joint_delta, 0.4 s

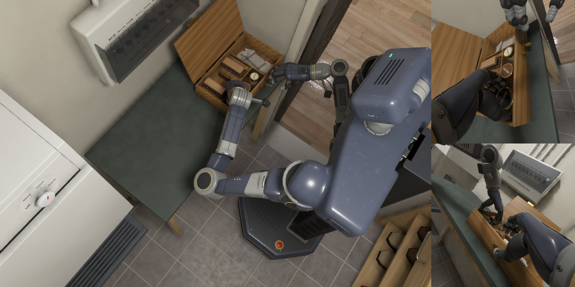R joints 50 -18 -5 127 68 -89 -69, 362 -191 965, 46 33 -83, 67 48 56, 46, tips 15 16 125, 21 77 125, 4 78 125, -12 78 121, -27 80 109. L joints 20 56 -80 94 44 -64 7, 470 -57 917, 12 7 -99, -50 87 0, 61, tips 15 -8 124, 21 -83 126, 4 -84 126, -12 -83 122, -27 -84 110. Torso joints 611. Base. Camera 156 540 2120, 20 -31 -93, -79 -61 3

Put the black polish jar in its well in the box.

Rt500500500i500500500m500501500r500500500l500500500 L502504504507505492501498t500499500i500499500m500499500r500499500l500497500 B500500500
